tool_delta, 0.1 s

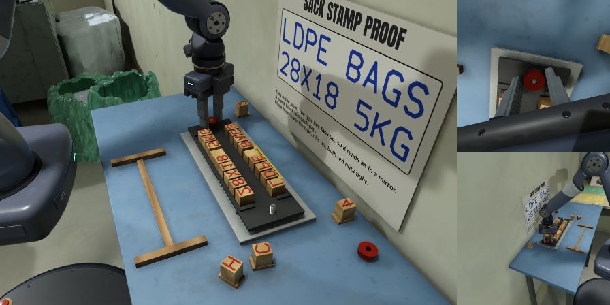R -43 411 701, 0 100 0, 64 0 77, 35. Camera 460, 0 59 81, 100 1 0

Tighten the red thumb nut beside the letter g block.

R500500500500500441500
